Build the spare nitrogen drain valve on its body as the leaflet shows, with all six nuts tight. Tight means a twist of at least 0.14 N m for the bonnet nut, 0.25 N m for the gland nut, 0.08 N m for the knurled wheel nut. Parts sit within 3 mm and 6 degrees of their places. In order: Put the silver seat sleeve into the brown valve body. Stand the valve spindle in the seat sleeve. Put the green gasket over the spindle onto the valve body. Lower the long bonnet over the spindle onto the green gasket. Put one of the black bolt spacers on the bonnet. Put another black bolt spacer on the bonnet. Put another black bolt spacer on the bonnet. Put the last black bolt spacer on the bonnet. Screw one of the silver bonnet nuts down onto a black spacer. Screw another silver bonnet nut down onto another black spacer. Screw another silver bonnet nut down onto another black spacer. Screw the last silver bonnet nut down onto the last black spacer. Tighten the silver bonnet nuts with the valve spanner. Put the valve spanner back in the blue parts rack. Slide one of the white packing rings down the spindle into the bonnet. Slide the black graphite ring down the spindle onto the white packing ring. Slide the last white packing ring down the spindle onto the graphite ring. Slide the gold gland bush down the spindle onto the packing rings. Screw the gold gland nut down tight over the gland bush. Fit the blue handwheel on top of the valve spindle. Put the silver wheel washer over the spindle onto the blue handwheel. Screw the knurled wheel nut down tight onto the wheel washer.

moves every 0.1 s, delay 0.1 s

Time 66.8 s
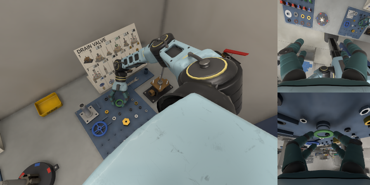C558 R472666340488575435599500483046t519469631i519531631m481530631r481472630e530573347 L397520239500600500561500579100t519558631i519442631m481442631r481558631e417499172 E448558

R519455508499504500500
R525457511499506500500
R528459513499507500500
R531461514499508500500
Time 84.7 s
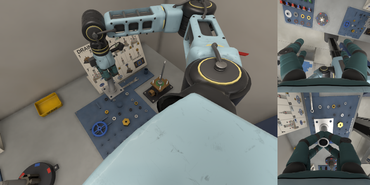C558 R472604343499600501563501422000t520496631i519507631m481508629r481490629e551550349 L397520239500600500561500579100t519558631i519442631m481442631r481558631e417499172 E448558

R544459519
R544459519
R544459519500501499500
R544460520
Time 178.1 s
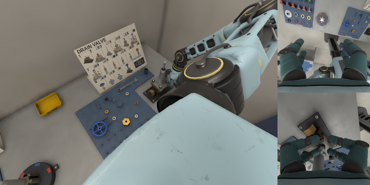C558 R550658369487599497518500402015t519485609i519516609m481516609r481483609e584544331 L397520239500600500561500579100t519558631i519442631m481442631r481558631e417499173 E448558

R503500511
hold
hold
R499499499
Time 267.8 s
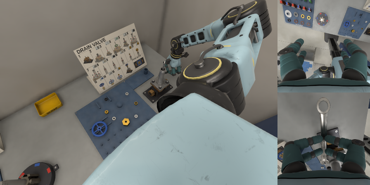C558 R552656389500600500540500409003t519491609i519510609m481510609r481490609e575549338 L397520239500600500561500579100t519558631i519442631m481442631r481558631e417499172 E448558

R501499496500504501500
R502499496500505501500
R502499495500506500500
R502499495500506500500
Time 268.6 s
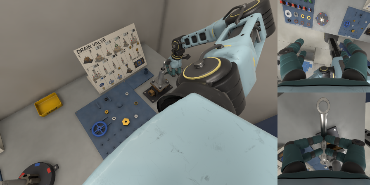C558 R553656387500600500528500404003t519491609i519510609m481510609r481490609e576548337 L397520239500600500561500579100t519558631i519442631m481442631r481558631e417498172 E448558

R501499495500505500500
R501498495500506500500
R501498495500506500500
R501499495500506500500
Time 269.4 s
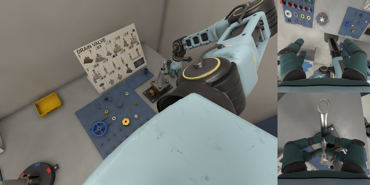C558 R553656384500600500515500401003t519491609i519510609m481510609r481490609e577547336 L397520239500600500561500579100t519558631i519442631m481442631r481558631e417498172 E448558

R501498495500506500500
R501498494500506500500
R501499494500506500500
R501499495500505500500m499485487r499514488
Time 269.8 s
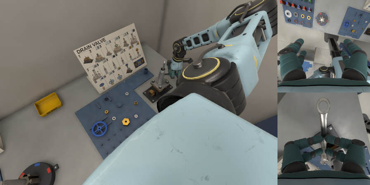C558 R554656383500600500508500400003t519491609i519510609m481510609r481490609e578546335 L397520239500600500561500579100t519558631i519442631m481442631r481558631e417498172 E448558

R501499495500506500500
R501498495500506500500
R501498494500506500500
R500499494500506500500
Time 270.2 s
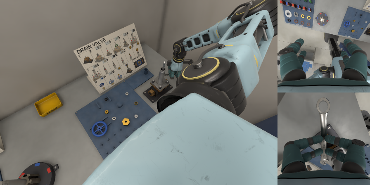C558 R554656382500600500501500400003t519491609i519510609m481510609r481490609e578545335 L397520239500600500561500579100t519558631i519442631m481442631r481558631e417498173 E448558

R500499495500506500500e504500497
R500499495500505501500
R500499495500505501500
R500499494500506500500
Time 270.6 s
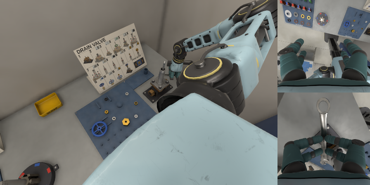C558 R554656380500600500494500400003t519491609i519510609m481510609r481490609e579545334 L397520239500600500561500579100t519558631i519442631m481442631r481558631e416498172 E448558

R500499495500506500500
R500498495500506500500
R500498494500506500500
R500499494500506500500
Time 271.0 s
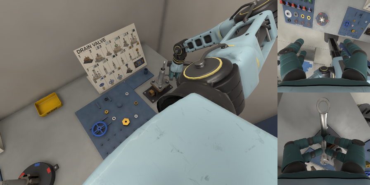C558 R554656379500600500487500401003t519491609i519510609m481510609r481490609e580545334 L397520239500600500561500579100t519558631i519442631m481442631r481558631e417498172 E448558

R500499495500506500500
R500498495500506500500
R500498495500506500500
R500499495500506500500
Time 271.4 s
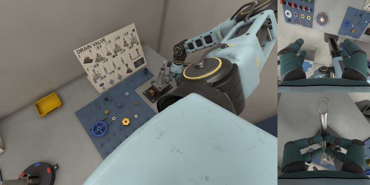C558 R554656378500600500480500402003t519491609i519510609m481510609r481490609e580544334 L397520239500600500561500579100t519558631i519442631m481442631r481558631e417498172 E448558

R500499495501506500500
R500499495501506500500
R499498495500506500500
R499499495500506501500
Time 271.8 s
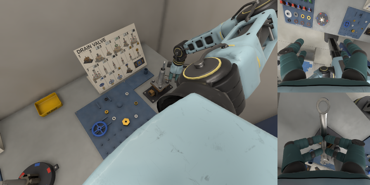C558 R553656376501600500473500404003t519491609i519510609m481510609r481490609e580544333 L397520239500600500561500579100t519558631i519442631m481442631r481558631e417498173 E448558

R499499495500506501500
R499499495500506501500
R499499495500506500500
R499499495500506500500
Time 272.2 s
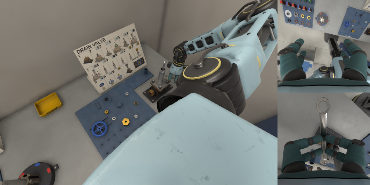C558 R553656375500600500467500406003t519491609i519510609m481510609r481490609e581543333 L397520239500600500561500579100t519558631i519442631m481442631r481558631e416498173 E448558

R499498495500506500500
hold
R500499497500503500500
hold
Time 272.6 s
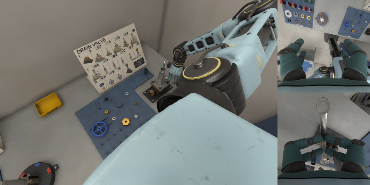C558 R553656374500600500462500407003t519491609i519510609m481510609r481490609e581543333 L397520239500600500561500579100t519558631i519442631m481442631r481558631e416498172 E448558

R500498497500503500500
R500498497
hold
hold
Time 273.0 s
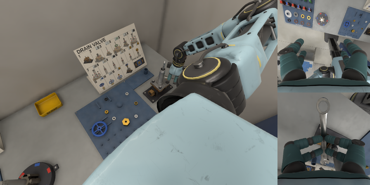C558 R553656374500600500461500408003t519491609i519510609m481510609r481490609e581543333 L397520239500600500561500579100t519558631i519442631m481442631r481558631e417498172 E448558

R501499500501498500500
R501499502501495500500
R501499502500495501500
R501499501500497501500
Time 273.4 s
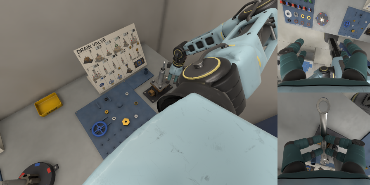C558 R553656375500600500465500406003t519491609i519510609m481510609r481490609e581543333 L397520239500600500561500579100t519558631i519442631m481442631r481558631e417499173 E448558

hold
hold
R502499498500501500500t500508495i499487488m499486488r499513490
R506498497500502500500t500506496i499489490m499488490r499511492
R513493496t500505497i499490491m499490491r499509493
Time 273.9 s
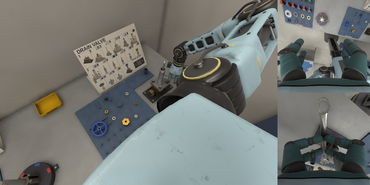C558 R553656375500600500465500406003t519491609i519510609m481510609r481490609e581543333 L397520239500600500561500579100t519558631i519442631m481442631r481558631e417498173 E448558

R519488497501500500500i499491492m499491492r499508494
R524481500500493500500t500504497i499492493m499492493r499508494
R524478503500484500500t500504497i499493494m499493494r499507494
R522479508500473500500i499494495m499494495r499507494e509494489
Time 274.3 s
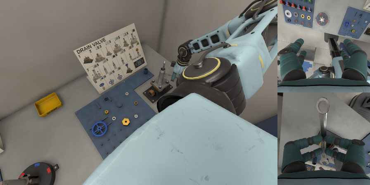C558 R560652375500600500469500405003t519490610i519509608m481510608r481490610e584539329 L397520239500600500561500579100t519558631i519442631m481442631r481558631e416498173 E448558

R520484511500467500500i499495496m499494496r499507494e507500492
R518494512500465499500i499495497m499495497r499507494
R515505511500467500500i499495497m499495497r499507494
R509514506501473500500i499495497m499495497r499507494
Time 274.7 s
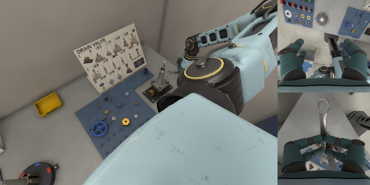C558 R567648379500600500507500400003t519490610i519509608m481510608r481489610e585539328 L396520239500600500561500579100t519558631i519442631m481442631r481558631e416498173 E448558

R502518502501480500500i499495497m499495497r499507495
R498517497i499495497m499495497r499507495
R495514494i499495497m499495497r499507495
R495509495500499500500i499495497m499495497r499507495
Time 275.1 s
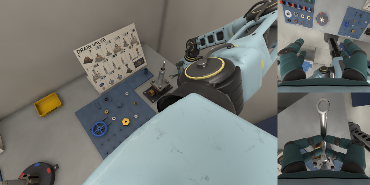C558 R568654380500600500529500404003t519490609i519509608m481510609r481490609e583542330 L397520239500600500561500579100t519558631i519442631m481442631r481558631e416499172 E448558

R496505496i499495497m499495497r499507495
Ri499495497m499495497r499506495
Ri499495496m499495496r499506495
Ri499495496m499495496r499506495
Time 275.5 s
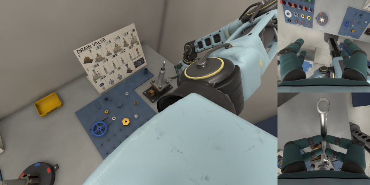C558 R566656379500600500530500405003t519490609i519510609m481510609r481490609e582543331 L397520239500600500561500579100t519558631i519442631m481442631r481558631e417498173 E448558

Ri499495496m499494496r499506495
Ri499495496m499494496r499506495
Ri499495496m499494496r499506495
Ri499495496m499494496r499506495
Ri499495496m499494496r499506495
Ri499495496m499494496r499506495
Ri499495496m499494496r499506495
Ri499494496m499494496r499507495
R499499497501501500500t500506496i499491494m499491494r499509493
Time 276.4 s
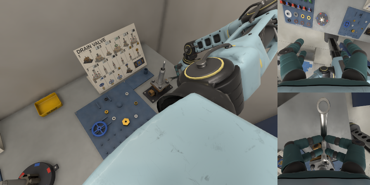C558 R566656379500600500530500405003t519490609i519510609m481510609r481490609e582543331 L397520239500600500561500579100t519558631i519442631m481442631r481558631e416498173 E448558

R499498494501504499500i499491493m499491493r499510492
R498498494i499491493m499491493r499510492
R498498495i499491493m499491493r499510492
R497499497
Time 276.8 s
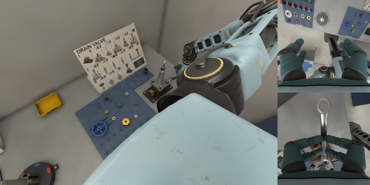C558 R566656378501600501526501404003t519491609i519510609m481510609r481490609e583542331 L397520239500600500561500579100t519558631i519442631m481442631r481558631e416498173 E448558

R498499496
R498499496
R498499496
R498499496
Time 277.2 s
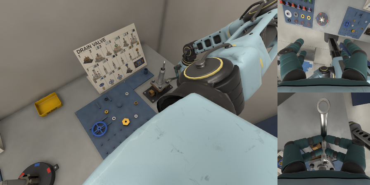C558 R565656377501600501526500404003t519491609i519510609m481510609r481490609e583542331 L397520239500600500561500579100t519558631i519442631m481442631r481558631e416498173 E448558

R497499496
R496499496
R496499496
R496499496
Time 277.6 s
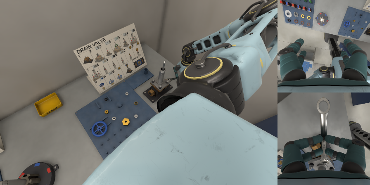C558 R564656376501600501526500404003t519491609i519510609m481510609r481490609e583542331 L397520239500600500561500579100t519558631i519442631m481442631r481558631e416498173 E448558

R496499496i499491493m499491493r499510492
Ri499491492m499491493r499510492
Ri499491492m499491493r499510492
Ri499491492m499491493r499510492
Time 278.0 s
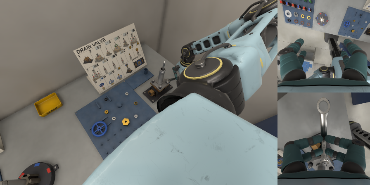C558 R563656375501600501526500404003t519491609i519510609m481510609r481490609e583542330 L396520239500600500561500579100t519558631i519442631m481442631r481558631e416499172 E448558

Ri499491493m499491493r499510492
Ri499491493m499491493r499510492
Rt500507495i499490492m499490492r499511491
R500499498500501500500t500509493i499487489m499486489r499514488
R500498496500503500500i499486488m499486488r499514487
R500498495500504500500i499486488m499486488r499514487
R500499495500505500500i499486488m499486488r499514487
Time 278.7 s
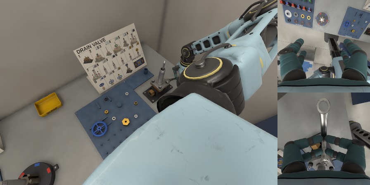C558 R563656375501600500524500403003t519491609i519510609m481510609r481490609e583541330 L397520239500600500561500579100t519558631i519442631m481442631r481558631e416499173 E448558

R500499494500506501500i499486488m499486488r499514487
R500499493500507501500i499486488m499486488r499514487
R500499493500507500500i499486488m499486488r499514487
R500499493500508500500
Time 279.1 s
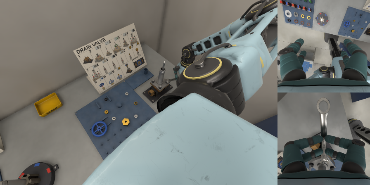C558 R563656373500600500517500401003t519491609i519510609m481510609r481490609e583541330 L396520239500600500561500579100t519558631i519442631m481442631r481558631e416499172 E448558

R500498493500508500500
R500498492500509500500i499486488m499486488r499514487
R500499491500510500500i499486488m499486488r499514487
R500499491500510500500i499486488m499486488r499514487
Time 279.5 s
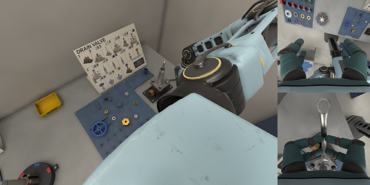C558 R563656371500600500507500400003t519491609i519510609m481510609r481490609e583540329 L396520239500600500561500579100t519558631i519442631m481442631r481558631e416499172 E448558

R499498491500510500500i499486488m499486489r499514488
R499498492500510500500
R499498492500510500500e503501497
R499499492500509500500i499486488m499486488r499514487
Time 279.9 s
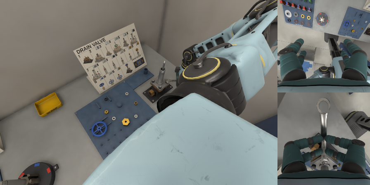C558 R563656369500600500494500400003t519491609i519510609m481510609r481490609e584539328 L396520239500600500561500579100t519558631i519442631m481442631r481558631e416498172 E448558

R498499492500509500500i499486488m499486488r499514487
R498499492500510500500i499486488m499486488r499514487
R498498492500510500500i499486488m499486489r499514488
R498498492500510500500i499486488m499486489r499514488
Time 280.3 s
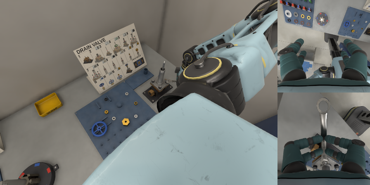C558 R563656367500600500482500402003t519491609i519510609m481510609r481490609e585539328 L396520239500600500561500579100t519558631i519442631m481442631r481558631e416499173 E448558

R498499492500510500500i499486488m499486488r499514487
R497499492500510500500i499486488m499486488r499514487
R497499492500510500500i499486488m499486488r499514487
R497499492500510500500i499486488m499486488r499514487
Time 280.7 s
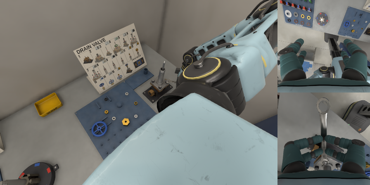C558 R563656364501600500470500404003t519491609i519510609m481510609r481490609e585538327 L396520239500600500561500579100t519558631i519442631m481442631r481558631e416499173 E448558

R497498492500510500500i499486488m499486488r499514487
R496498492500510500500i499486488m499486489r499514488
R496499492500510500500i499486488m499486488r499514488
R496500493501510501500
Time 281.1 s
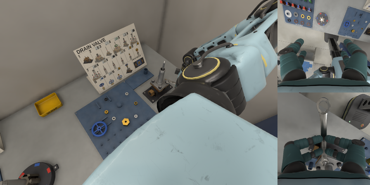C558 R562656362501600500459500409003t519491609i519510609m481510609r481490609e585537327 L396520239500600500561500579100t519558631i519442631m481442631r481558631e416499173 E448558

R496499493501510500500
R496498493500510500500
R495499493500510500500
R495499493500510500500i499486488m499486488r499514487
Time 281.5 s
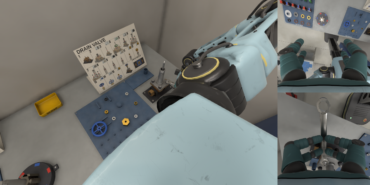C558 R561656360501600500448500414003t519491609i519510609m481510609r481490609e585536327 L396520239500600500561500579100t519558631i519442631m481442631r481558631e416499173 E448558

R495499493500510500500i499486488m499486488r499514488
R495499493500510500500i499486488m499486488r499514487
R495499493500510500500i499486488m499486488r499514487
R495499494500510500500i499486488m499486488r499514487
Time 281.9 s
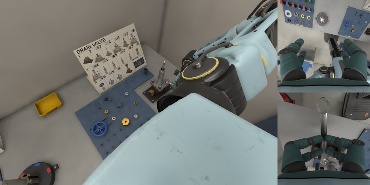C558 R560656358501600500438500421003t519491609i519510609m481510609r481490609e585536327 L396520239500600500561500579100t519558631i519442631m481442631r481558631e416499173 E448558

R494498494500510500500i499486488m499486488r499514487
R494499494500510501500i499486488m499486488r499514488
R494499494500511501500
R493499494500511500500
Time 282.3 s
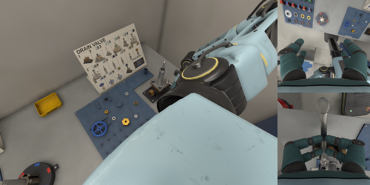C558 R558656356500600500429500429003t519491609i519510609m481510609r481490609e585536327 L396520239500600500561500579100t519558631i519442631m481442631r481558631e416499173 E448558

R494499494500510500500i499486488m499486488r499514488
R494499495500510500500i499486488m499486488r499514488
R495499496500508500500i499486488m499486488r499514488
R495498497500506500500i499486488m499486488r499514488
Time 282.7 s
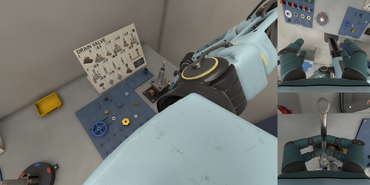C558 R557656355500600500421500438003t519491609i519510609m481510609r481490609e585536327 L396520239500600500561500579100t519558631i519442631m481442631r481558631e416499173 E448558

R496498497500505500500i499486488m499486488r499514488
R496499498501504500500i499486488m499486488r499514488
R496499498501504500500i499486488m499486488r499514488
R496499498501504501500i499486488m499486488r499514488
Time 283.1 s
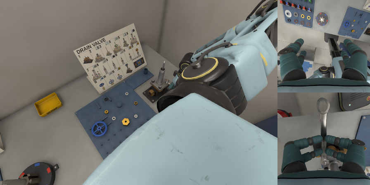C558 R556656354501600500418501442003t519490609i519510609m481510609r481490609e585536327 L396520239500600500561500579100t519558631i519442631m481442631r481558631e416499173 E448558

R495499497500506501500i499486488m499486488r499514488
R494499496500508500500i499486488m499486488r499514488
R493499496500510500500i499486488m499486488r499514488e502503498
R493498496500510500500i499486488m499486488r499514488
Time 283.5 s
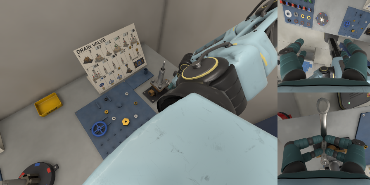C558 R555656353501600500414500449003t519490609i519510609m481510609r481490609e585536327 L396520239500600500561500579100t519558631i519442631m481442631r481558631e416499173 E448558

R493498496500509500500i499486488m499486488r499514488
R494499497500508500500i499486488m499486488r499514488
R494499497500507500500i499486488m499486488r499514488
R495499498501506500500i499486488m499486488r499514488
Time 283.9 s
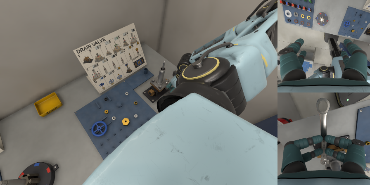C558 R553656352501600499409500458003t519490609i519510609m481510609r481490609e585536327 L396520239500600500561500579100t519558631i519442631m481442631r481558631e416498173 E448558

R495499498500506500500i499486488m499486488r499514488
R495499498500506501500i499486488m499486488r499514488
R494499498500507501500i499486488m499486488r499514488
R495499498501506500500i499486488m499486488r499514488
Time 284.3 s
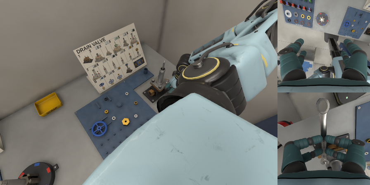C558 R552656352500600499407500464003t519490609i519510609m481510609r481490609e585537327 L396520239500600500561500579100t519558631i519442631m481442631r481558631e416498173 E448558

R496499498501505500500i499486488m499486488r499514488
R496499499500504500500i499486488m499486488r499514488
Ri499486488m499486488r499514488
R497499499500503500500i499486488m499486488r499514488
